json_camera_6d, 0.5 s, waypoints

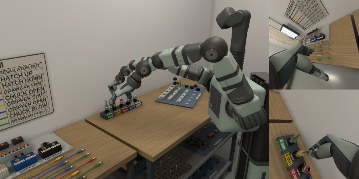R -148 37 1569, 3 94 35, -91 -12 40, 0, tips 13 30 105, 14 42 105, 5 37 59, -8 35 52. L -54 76 1016, 3 94 35, 100 -3 -1, 81, tips 13 10 103, 18 -89 104, 3 -89 105, -11 -90 102. Base. Camera 1579, -3 -94 -35
{"right": {"position": [-0.148, 0.037, 1.569], "rotation": [-0.416, 0.328, -0.848, -0.909, -0.117, 0.401], "gripper": 0.000, "thumb": [0.013, 0.030, 0.105], "index": [0.014, 0.042, 0.105], "middle": [0.005, 0.037, 0.059], "ring": [-0.008, 0.035, 0.052]}, "left": {"position": [-0.054, 0.076, 1.016], "rotation": [-0.003, -0.347, 0.938, 1.000, -0.027, -0.007], "gripper": 0.081, "thumb": [0.013, 0.010, 0.103], "index": [0.018, -0.089, 0.104], "middle": [0.003, -0.089, 0.105], "ring": [-0.011, -0.090, 0.102]}, "base": [0.000, 0.000, 0.000]}

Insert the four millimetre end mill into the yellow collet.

{"right": {"position": [-0.146, 0.042, 1.567], "rotation": [-0.416, 0.328, -0.848, -0.909, -0.116, 0.400], "gripper": 0.000, "thumb": [0.012, 0.036, 0.103], "index": [0.014, 0.041, 0.105], "middle": [0.005, 0.037, 0.060], "ring": [-0.008, 0.035, 0.052]}, "left": {"position": [-0.054, 0.076, 1.016], "rotation": [-0.003, -0.348, 0.938, 1.000, -0.026, -0.006], "gripper": 0.081, "thumb": [0.013, 0.010, 0.103], "index": [0.018, -0.089, 0.104], "middle": [0.003, -0.089, 0.105], "ring": [-0.011, -0.090, 0.102]}, "base": [0.000, 0.000, 0.000]}
